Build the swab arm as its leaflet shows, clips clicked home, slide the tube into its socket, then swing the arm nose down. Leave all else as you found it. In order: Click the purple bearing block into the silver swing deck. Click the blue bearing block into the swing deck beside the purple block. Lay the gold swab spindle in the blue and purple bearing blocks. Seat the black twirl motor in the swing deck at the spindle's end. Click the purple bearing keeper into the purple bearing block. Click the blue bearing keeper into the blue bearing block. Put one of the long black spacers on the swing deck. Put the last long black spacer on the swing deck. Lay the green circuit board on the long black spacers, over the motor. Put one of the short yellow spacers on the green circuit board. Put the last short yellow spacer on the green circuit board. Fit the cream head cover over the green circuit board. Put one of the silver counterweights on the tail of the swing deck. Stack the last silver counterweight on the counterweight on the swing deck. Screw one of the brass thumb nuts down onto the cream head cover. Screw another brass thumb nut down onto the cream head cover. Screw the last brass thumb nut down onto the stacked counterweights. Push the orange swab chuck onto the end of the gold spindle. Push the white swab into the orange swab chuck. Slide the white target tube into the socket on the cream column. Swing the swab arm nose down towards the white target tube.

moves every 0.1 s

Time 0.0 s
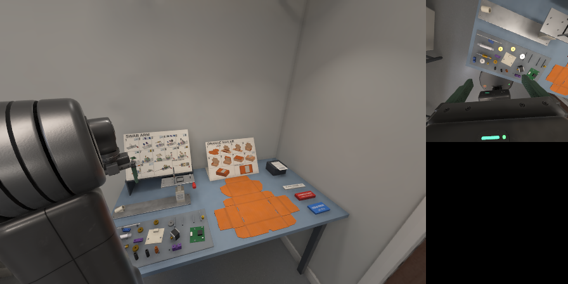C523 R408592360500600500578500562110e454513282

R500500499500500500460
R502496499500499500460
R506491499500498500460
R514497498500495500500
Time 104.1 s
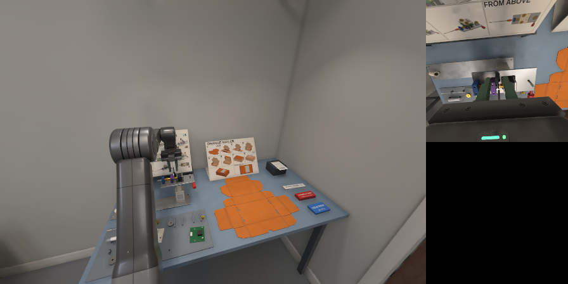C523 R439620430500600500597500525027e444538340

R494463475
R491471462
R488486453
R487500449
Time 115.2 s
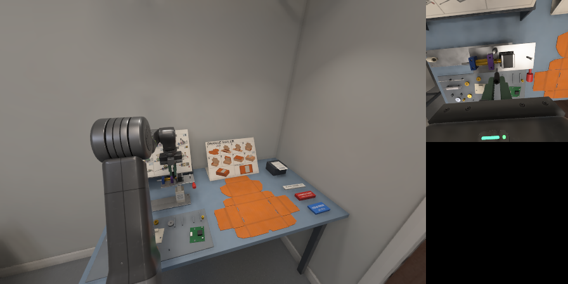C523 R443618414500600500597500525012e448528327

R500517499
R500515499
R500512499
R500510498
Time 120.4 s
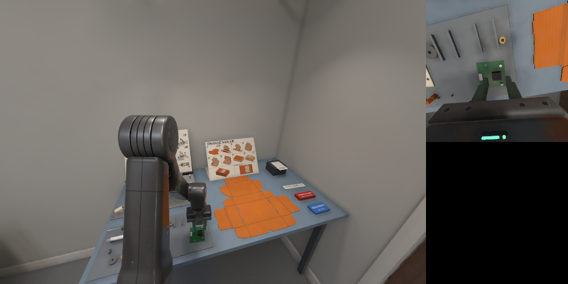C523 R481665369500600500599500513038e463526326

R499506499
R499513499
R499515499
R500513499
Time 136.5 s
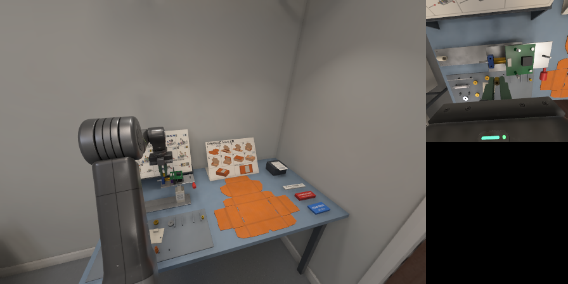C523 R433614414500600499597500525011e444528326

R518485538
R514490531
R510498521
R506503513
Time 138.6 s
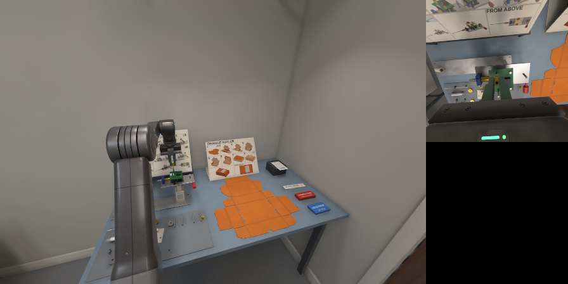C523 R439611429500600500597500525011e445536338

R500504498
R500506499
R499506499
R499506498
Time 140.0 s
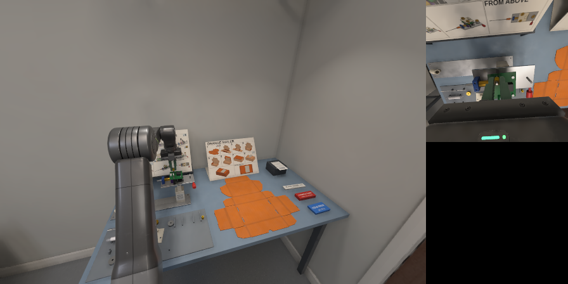C523 R439620429500600500597500525011e445537340

R500510498
R500506498
R500503499
hold
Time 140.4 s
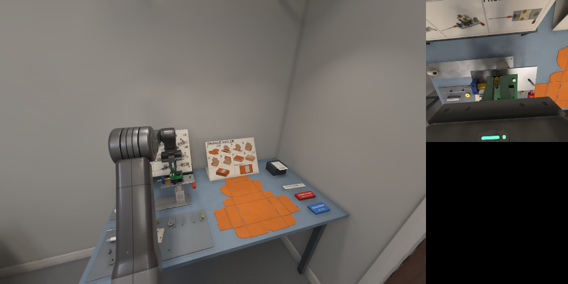C523 R439622429500600500597500525011e445537340

hold
R500499499500500500516
hold
hold
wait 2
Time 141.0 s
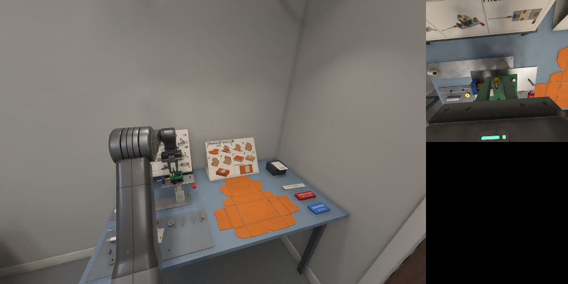C523 R439622429500600500597500525027e445538340

hold
R500498498
R500492498
R500485496500499500500
R504478490500494500500
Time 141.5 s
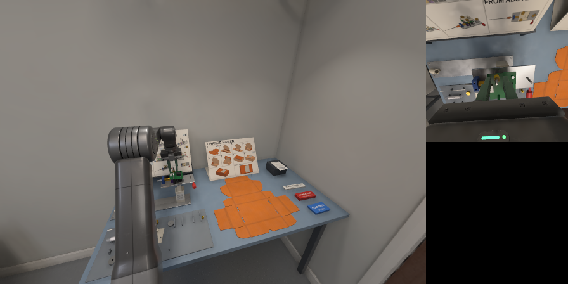C523 R440619428500600499596500526027e445537339

R509475482500488500500
R518479472501481500500
R526488464500475500500
R532500462500472500500
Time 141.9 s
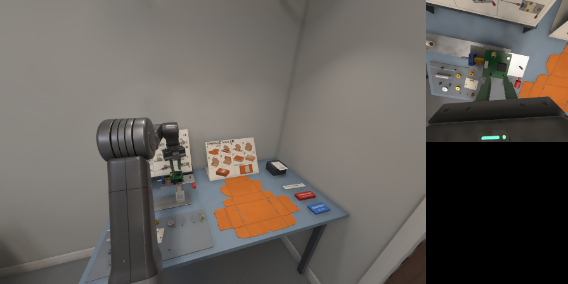C523 R448612416500600500584500554027e449529329

R535512463500471500500
R534521466500471500500
R533525468500472500500
R532529471500472499500
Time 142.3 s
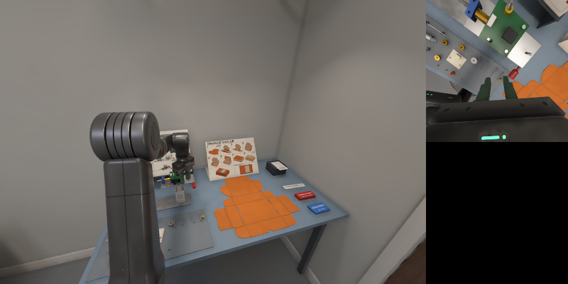C523 R463621403499600500554500584027e455523320

R532532473500471499500
R531534475500471499500
R530536477500471500500
R528539480500471500500
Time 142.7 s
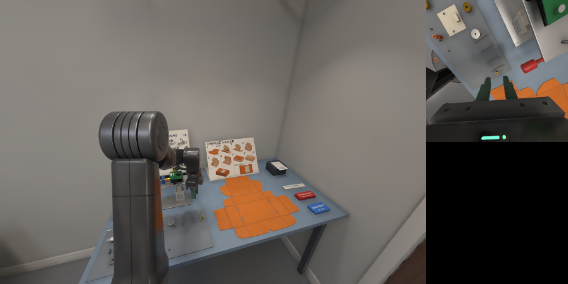C523 R476637393499600500514500599027e460523319

R527541484500472499500
R523541491500473499500
R517541498500476500500
R509537502500485500500
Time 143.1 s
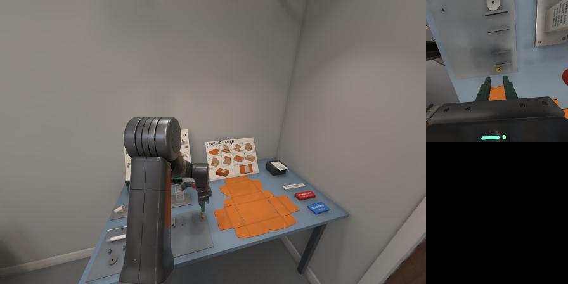C523 R485655390499600499478500597027e464528328

R502530504
R499522502501499499500
R499515500
R500507499
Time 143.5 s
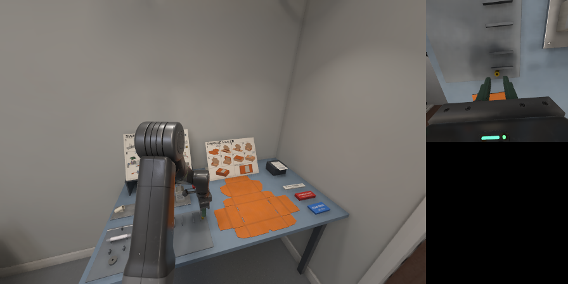C523 R485664391500600500475500597027e465532336

R500502499500500500500
hold
hold
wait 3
R500506499
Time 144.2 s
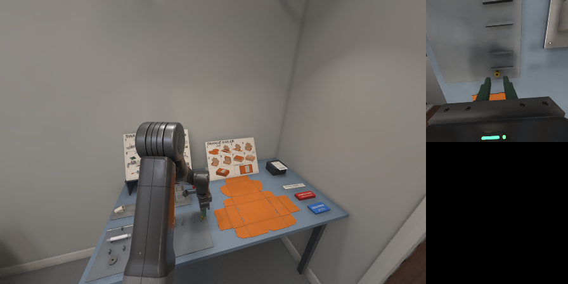C523 R485664391500600500475500597027e465533336

R500513499
R500516499
R499514499
R499511499
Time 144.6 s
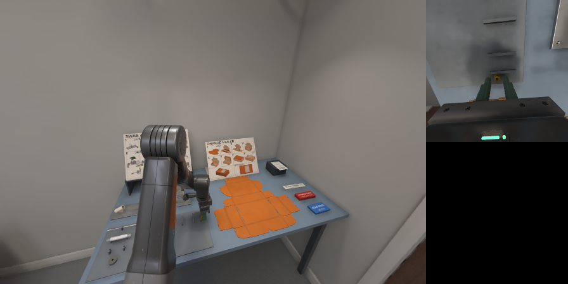C523 R485671391500600500475500597027e465536341

R500508499
hold
hold
hold
R499499499500500500473
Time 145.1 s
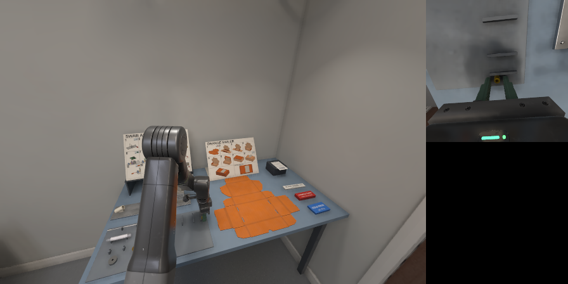C523 R485672391500600500475500597027e465537342

hold
hold
hold
hold
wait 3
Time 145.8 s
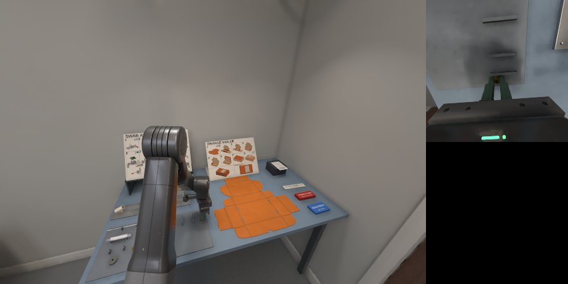C523 R485672391500600500475500597012e465537342

R500492499
R500484499
R500474499
R499466499500501500500
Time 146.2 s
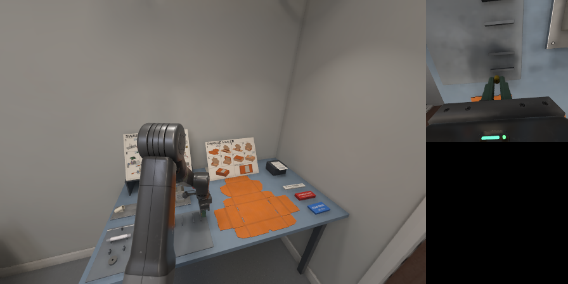C523 R485664391500600500475500597012e465534338

R497459501500507500500
R494456503500513500500
R489457505500516500500
R485459507500518500500
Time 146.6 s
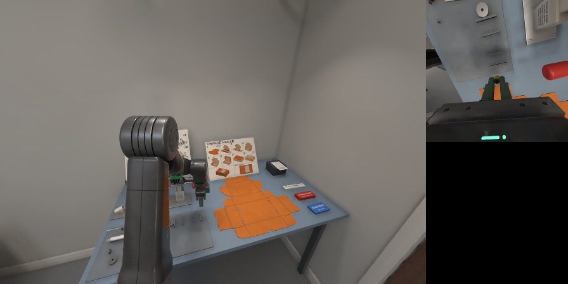C523 R481646393500600500494500600012e463527327

R482461509500518500500
R479463511500518500500
R477464512500518501500
R475466512500519501500
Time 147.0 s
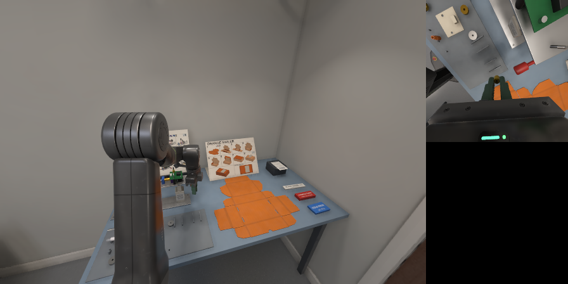C523 R473631398500600500522500598012e460523321

R474468513500519500500
R472469515500518500500
R471471516500518500500
R470473516500518500500
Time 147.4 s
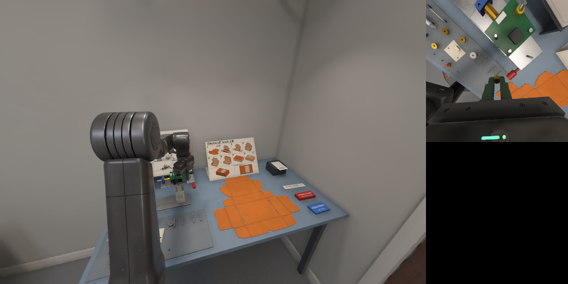C523 R461618405500600500547500588012e456523320

R468475516500518501500
R468477516500518501500
R470483515500516500500
R473491514500513500500
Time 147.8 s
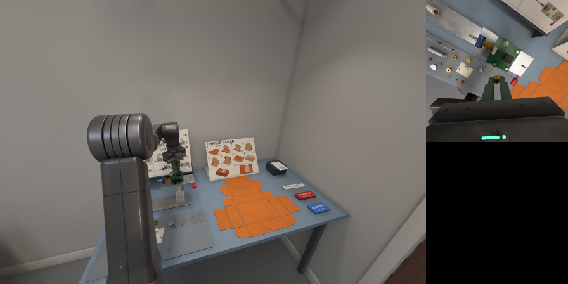C523 R448610412500600500568500574012e451525323

R481499509500508500500
R490505504
R496504501501501501500
hold
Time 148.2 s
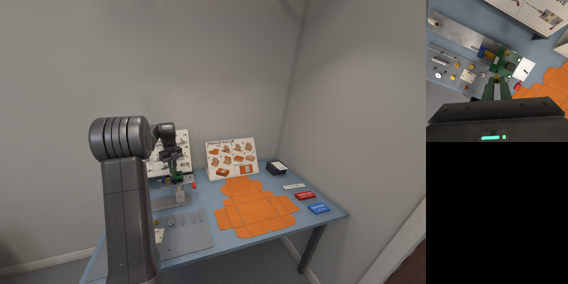C523 R444611415500600500572500570012e448527325

hold
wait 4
R500502498
R500505498
R500506498
